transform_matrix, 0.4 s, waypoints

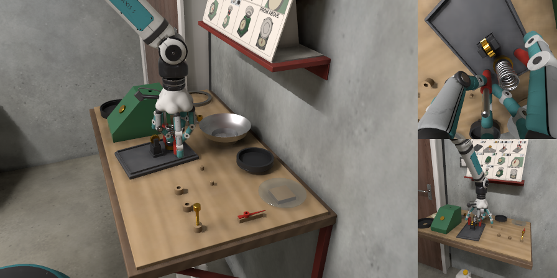R 620 -261 85, -2 0 -100, 100 -8 -2, 13, tips 0 -15 146, 89 -29 145, 8 11 146, -9 12 146, -89 -29 145. Base. Camera 205 -1087 604, 46 73 -50, 84 -54 -1
matrix: 0.076 0.997 -0.020 0.620 0.997 -0.076 0.003 -0.261 0.001 -0.021 -1.000 0.085; gripper: 0.013; thumb: 0.000 -0.015 0.146; index: 0.089 -0.029 0.145; middle: 0.008 0.011 0.146; ring: -0.009 0.012 0.146; little: -0.089 -0.029 0.145
base: 0.000 0.000 0.000

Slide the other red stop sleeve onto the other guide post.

matrix: 0.076 0.997 -0.021 0.620 0.997 -0.076 0.003 -0.261 0.001 -0.021 -1.000 0.084; gripper: 0.014; thumb: 0.000 -0.016 0.146; index: 0.090 -0.029 0.145; middle: 0.008 0.012 0.146; ring: -0.009 0.013 0.146; little: -0.089 -0.028 0.145
